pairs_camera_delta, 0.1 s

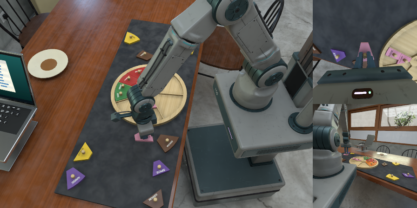R -44 110 953, 1 57 82, -27 -79 55, 12. Base. Camera 1661, -1 -57 -82

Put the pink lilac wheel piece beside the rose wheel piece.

position x=+9 y=-21 z=+14 rotation rx=+0.2 ry=+12.2 rz=+17.7 grip=-11 | base forward=+0 left=+0 turn_left=+0.0
